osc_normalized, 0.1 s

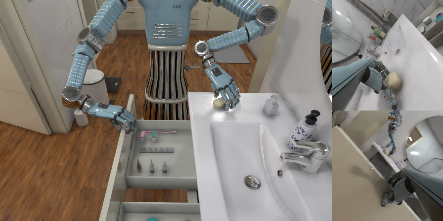R 561 -176 760, 21 20 -96, 0 98 20, 21, tips 16 70 127, 25 107 127, 6 108 127, -11 110 123, -28 113 106. L 440 249 824, -11 23 -97, -90 -43 0, 80, tips 16 -41 127, 25 -137 127, 6 -138 127, -11 -139 122, -28 -141 107. Camera 1203 6 1404, -77 -1 -64, -1 100 1

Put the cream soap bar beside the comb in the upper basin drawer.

[0.000, 0.000, 0.000, 0.000, 0.000, 0.000, 0.90, 0.000, 0.000, 0.000, 0.000, 0.000, 0.000, 0.000, 0.000, 0.000, 0.000, 0.000, 0.000, 0.000, 0.000, 0.000, 0.000, 0.000, 0.000, 0.000, 0.000, 0.000, -0.01, 0.000, -0.009, 0.001, 0.000, 0.010, 0.000, 0.000, 0.009, 0.000, 0.000, 0.010, 0.000, 0.000, 0.011, -0.002]
